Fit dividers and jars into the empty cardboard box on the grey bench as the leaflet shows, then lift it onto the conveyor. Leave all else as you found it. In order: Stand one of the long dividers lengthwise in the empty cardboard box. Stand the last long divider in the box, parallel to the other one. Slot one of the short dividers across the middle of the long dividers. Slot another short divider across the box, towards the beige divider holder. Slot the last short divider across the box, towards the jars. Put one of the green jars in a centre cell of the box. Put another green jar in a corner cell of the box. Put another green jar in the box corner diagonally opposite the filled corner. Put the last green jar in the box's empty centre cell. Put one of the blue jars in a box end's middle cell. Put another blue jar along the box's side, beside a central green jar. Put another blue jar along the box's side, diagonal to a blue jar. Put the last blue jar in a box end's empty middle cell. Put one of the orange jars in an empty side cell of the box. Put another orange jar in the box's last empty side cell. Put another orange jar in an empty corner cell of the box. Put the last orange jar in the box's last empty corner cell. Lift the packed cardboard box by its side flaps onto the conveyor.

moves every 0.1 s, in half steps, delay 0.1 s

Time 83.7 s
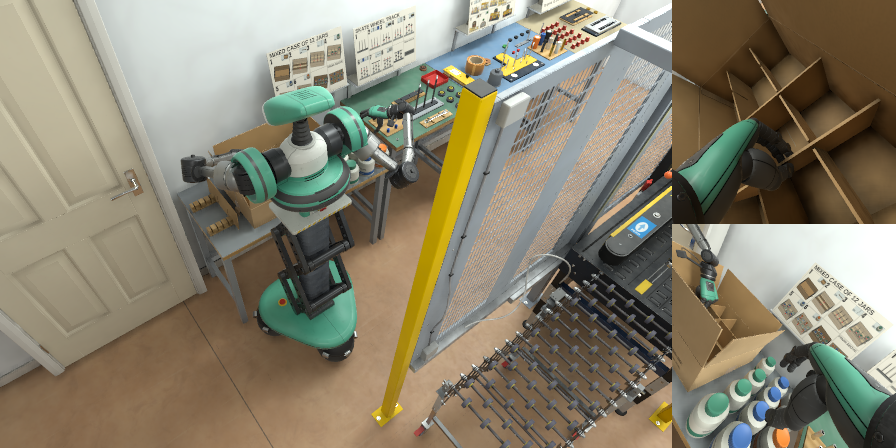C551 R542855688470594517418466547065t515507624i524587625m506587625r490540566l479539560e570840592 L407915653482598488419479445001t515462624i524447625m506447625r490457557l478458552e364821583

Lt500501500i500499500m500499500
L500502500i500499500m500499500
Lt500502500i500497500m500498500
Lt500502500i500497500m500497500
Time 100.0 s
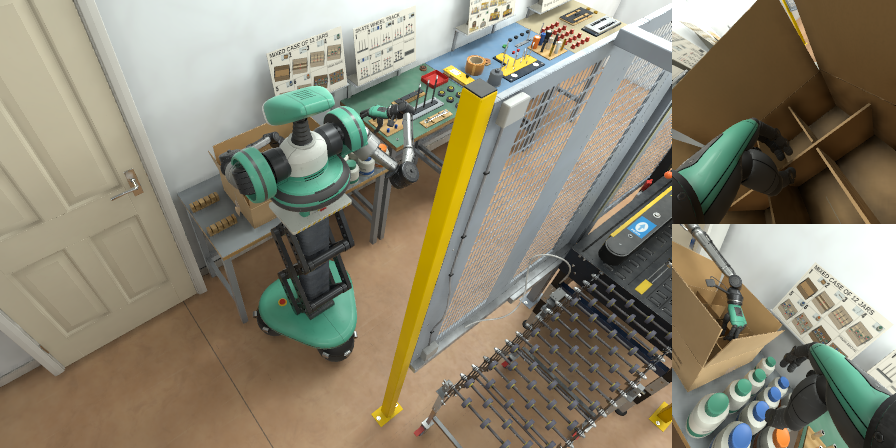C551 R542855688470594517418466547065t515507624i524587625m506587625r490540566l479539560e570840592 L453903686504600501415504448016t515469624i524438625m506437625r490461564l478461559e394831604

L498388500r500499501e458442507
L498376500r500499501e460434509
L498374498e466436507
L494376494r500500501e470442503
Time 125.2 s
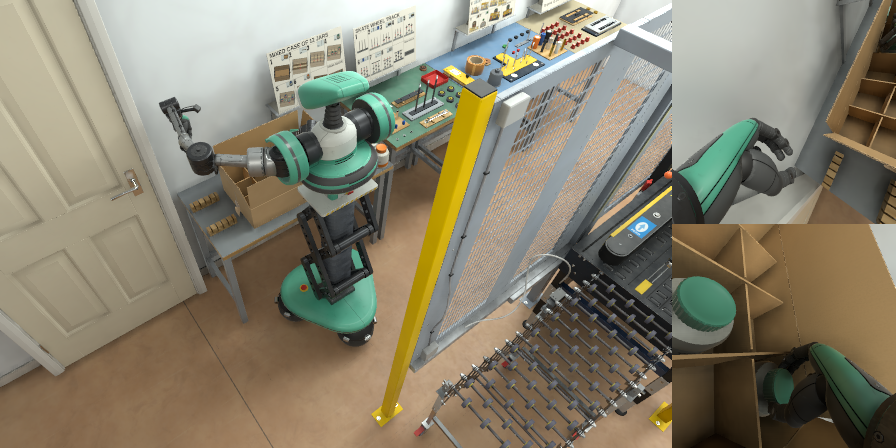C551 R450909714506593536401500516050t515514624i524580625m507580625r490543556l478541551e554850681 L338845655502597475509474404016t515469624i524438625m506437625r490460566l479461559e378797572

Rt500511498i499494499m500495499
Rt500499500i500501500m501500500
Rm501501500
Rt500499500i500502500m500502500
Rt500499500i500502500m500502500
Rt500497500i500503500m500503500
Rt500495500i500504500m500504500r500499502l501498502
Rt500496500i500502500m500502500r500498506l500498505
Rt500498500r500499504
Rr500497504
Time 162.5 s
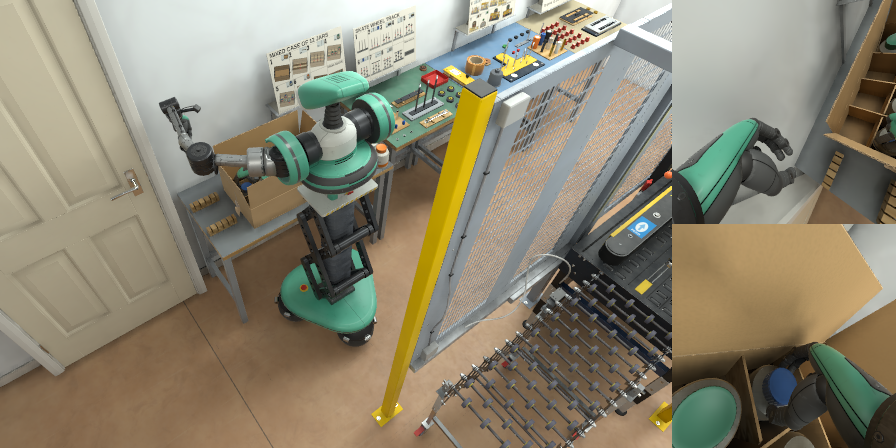C551 R395910644500600501401499517059t516510624i524584625m506584625r490541559l478541553e497840670 L338845655502597474509474404016t515469624i524438625m506437625r490460566l479461559e378798572

Rl500499504
R500486500l500500503
R502462500r500500502l500500502
R514436506t500501500r500500502
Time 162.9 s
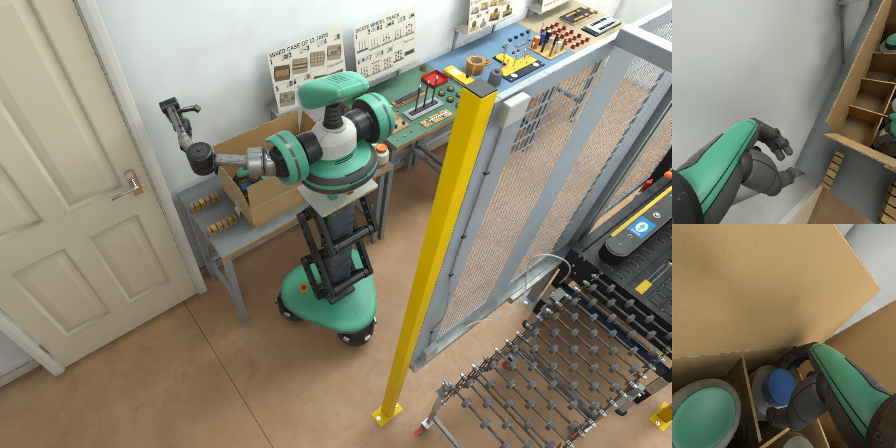C551 R396906644499600501401499517060t515509624i524584625m506584625r490541563l478540557e498839671 L338845655502597475509474404016t515469624i524438625m506437625r490460566l479461559e378798572

R534416515r500500502e527470555
R555404525500500498500r500500502l500500501
R575400532
R593404536498496498500t500497500i500503500m500503500
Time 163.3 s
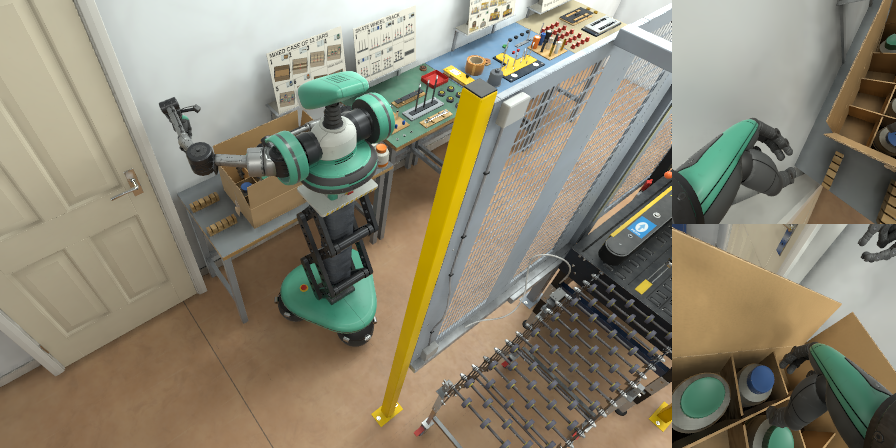C551 R406888649499600502401499517059t515510624i524584625m506584625r490540565l478540559e506833684 L338845655502597475509474404016t515469624i524438625m506437625r490460566l479461559e378798572

R603410537498492498500
R609418539498484498500l501499501
R613424539500476498500e613450559
R617432543498468500500e627442549
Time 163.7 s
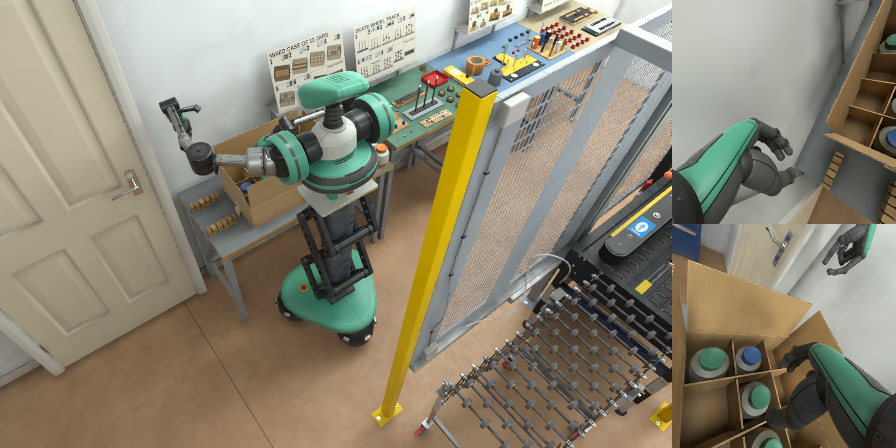C551 R431869658498600502400498503065t515507624i524587625m506587625r490540566l479539560e528825698 L338845655502597475509474404016t515469624i524438625m506437625r490460566l479461559e378798572

R621440545498462500500
R623448549498458500500
R625454549498456500500
R629464551496456500500
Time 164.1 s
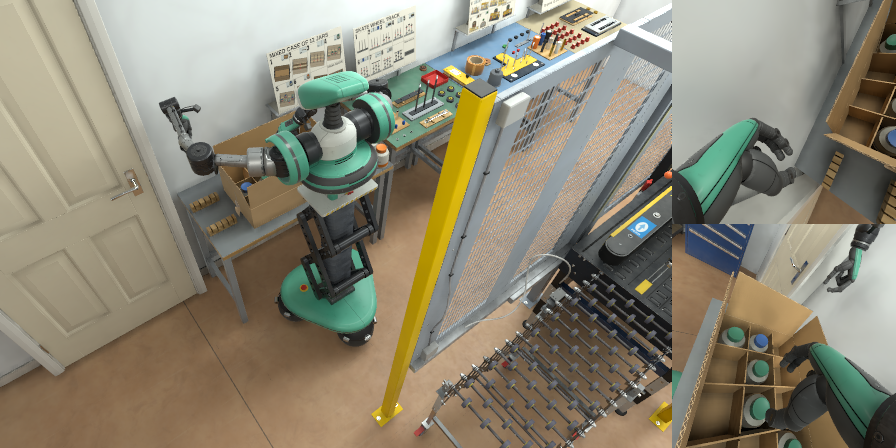C551 R453860666497600501403497477065t515507624i524587625m506587625r490540566l479539560e558814701 L338845655502597474509474404016t515469624i524438625m506437625r490460566l479461559e378798572

R631474551496454500500
R631486553498454502500
R631494553498452502500
R631502553496454500500
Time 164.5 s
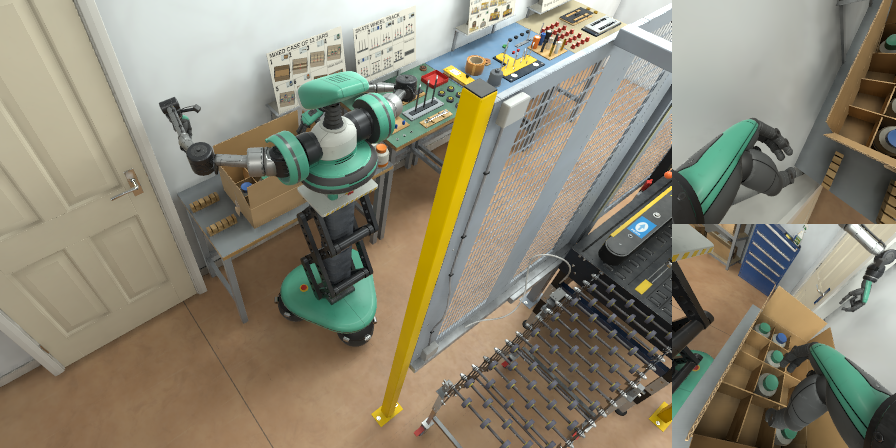C551 R480856677495600499415496447065t515507624i524587625m506587625r490540566l479539560e585805691 L338845655502597475509474404016t515469624i524438625m506437625r490460566l479461559e378798572

R631512551496454500500
R629526549496456500500
R627540547498456500500
R623554545498460498500
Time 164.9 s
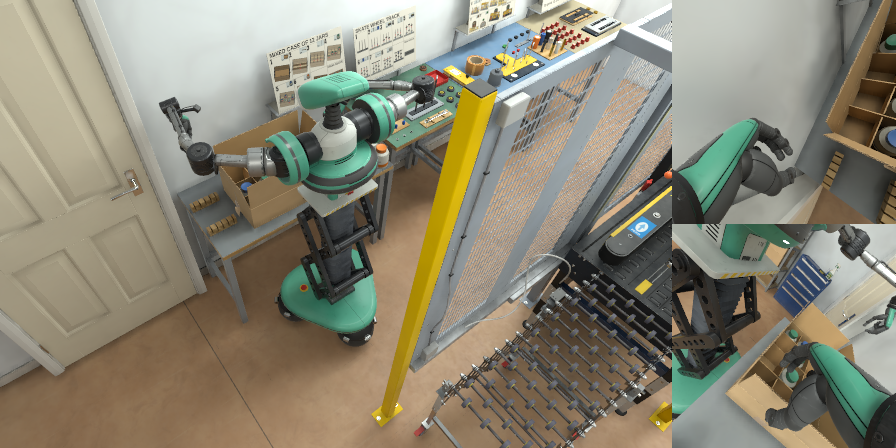C551 R506861687495600496437494423065t515507624i524587625m506587625r490540566l479539560e597799680 L338845655502597475509474404016t515469624i524438625m506437625r490460566l479461559e378798572

R617570543498462498500
R607586541498468498500
R599598537498476498500
R591604532498484498500
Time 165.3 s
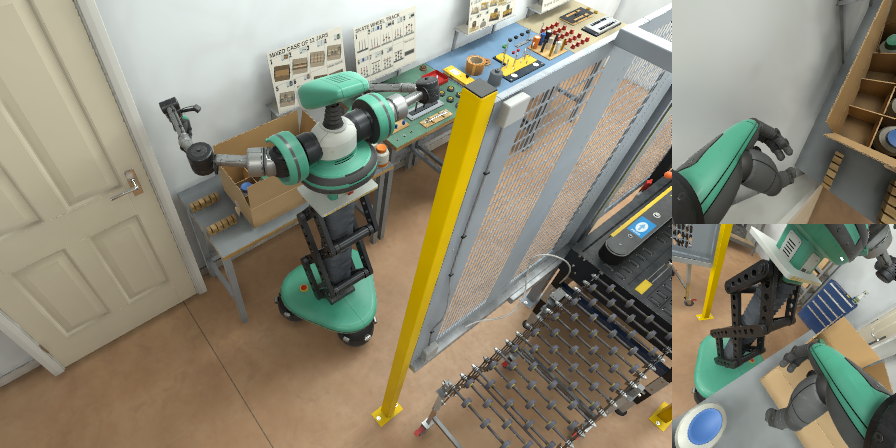C551 R528878695496600494455493411065t515507624i524587625m506587625r490540566l479539560e599798677 L338845655502597475509474404016t515469624i524438625m506437625r490460566l479461559e378798572

R583606528500492498500
R567594522
R548572515
R526546509
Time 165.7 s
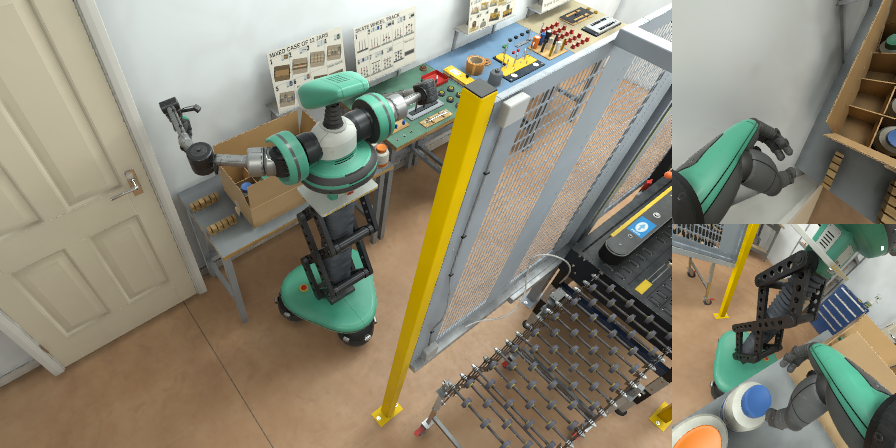C551 R542897700496600493458492409065t515507624i524587625m506587625r490540566l479539560e597802679 L338845655502597474509474404016t515469624i524438625m506437625r490460566l479461559e378798572

R512520502
R502504500
hold
hold
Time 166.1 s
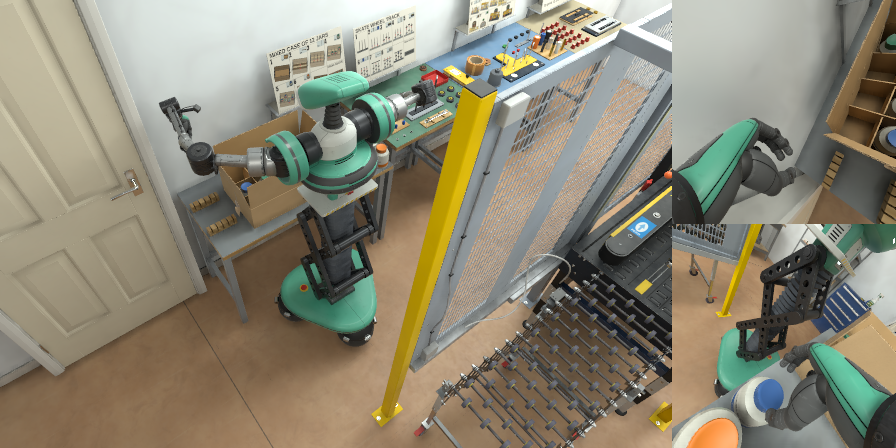C551 R543900700497600493458492409065t515507624i524587625m506587625r490540566l479539560e597803680 L338845655502597475509474404016t515469624i524438625m506437625r490460566l479461559e378798572

R496516502
R494532502
R492542502
R492542502502500498500t500504500i500497500m500497500
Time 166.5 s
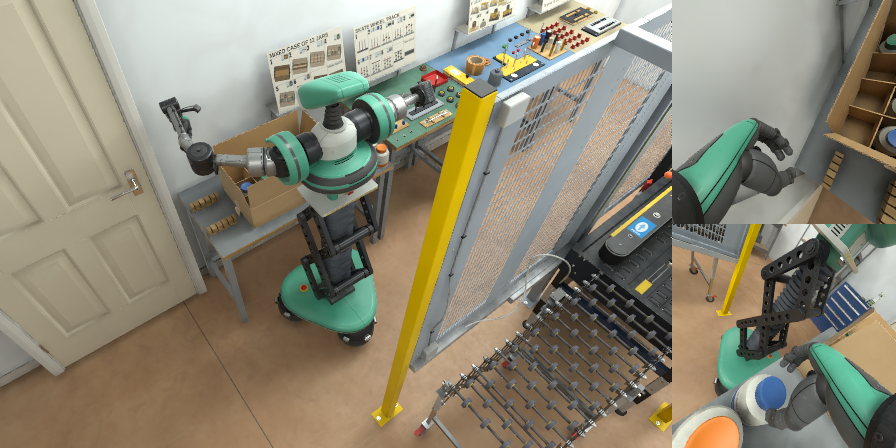C551 R542905701497600493458492409065t515507624i524587625m506587625r490540566l479539560e595807682 L338845655502597475509474404016t515469624i524438625m506437625r490460566l479461559e378798572

R494538502i500498500m500499500e482516516
R498530500t501512500i499494500m500495499r500500498l500501498
R500514502t500502500i500499500m500499500r500500501l500501500
R502506498t500509500i500494500m500494500r500500499l500500499
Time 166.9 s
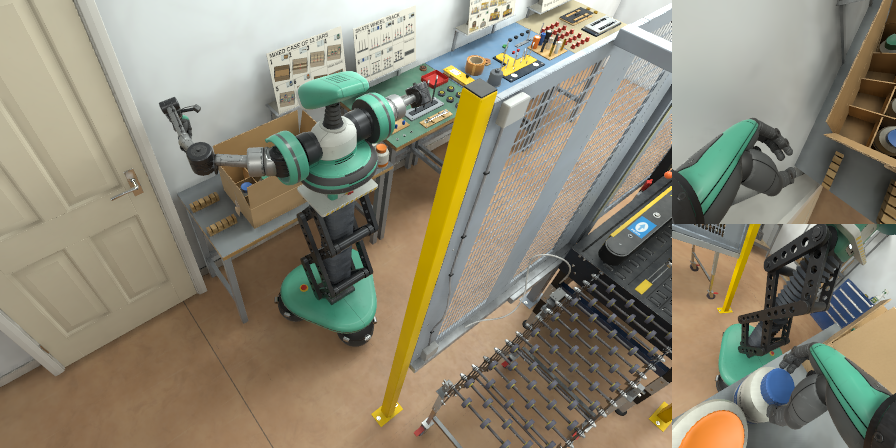C551 R541911701497600494458493409053t515515624i523582625m506583625r490540565l479539559e592809684 L338845655502597474509474404016t515469624i524438625m506437625r490460566l479461559e378798572

Rt499496500i501500500m500499500r500500501l500500501
Rt500501500i500497500m500498500
Rt500503500m500498500
Rt501513498i499493499m500494499r500500498l500500498
Rt501521496i499490499m500490498r500500497
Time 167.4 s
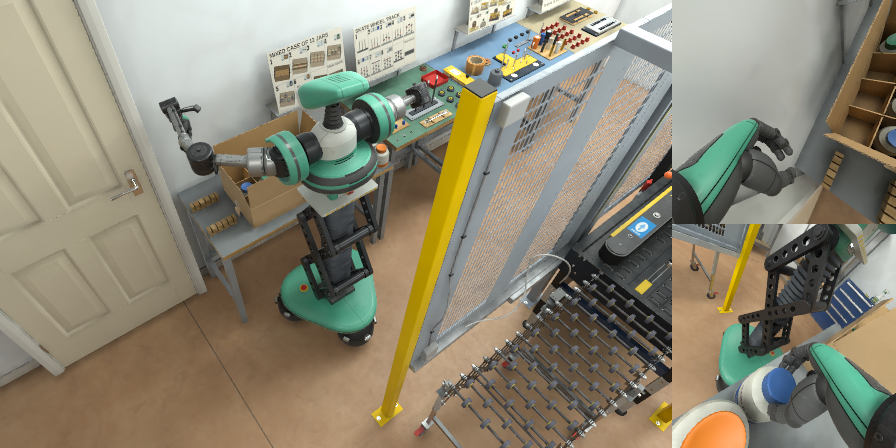C551 R542911701497600494458494409050t515516624i524581625m506580625r490540565l479539559e592809684 L338845655502597474509474404016t515469624i524438625m506437625r490460566l479461559e378798572

R500496500t502523496i499488499m500489498l501500497
R498482498t502523496i499487499m500488498r500500497l501501498
R498466498t502523495r500500497l501501498
R496448498l500500498
